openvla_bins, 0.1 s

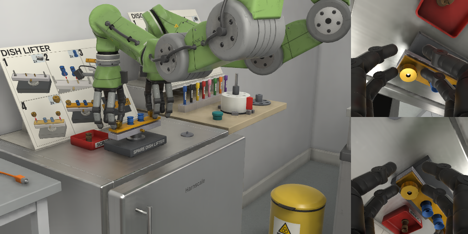R -48 -16 1314, 0 96 26, 31 25 -92, 32, tips 18 -24 146, 18 24 147, -18 24 147, -18 -24 146. L -171 11 1202, -1 96 26, 17 -26 95, 32, tips 19 24 146, 18 -24 147, -18 -24 147, -18 25 147. Base. Camera 422, 1 -96 -27

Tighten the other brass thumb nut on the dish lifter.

128 128 128 128 124 127 66 128 128 128 128 128 128 128 128 128 128 128 128 128 128 127 128 123 127 65 128 128 128 128 128 128 128 128 128 128 128 128 128 128 128
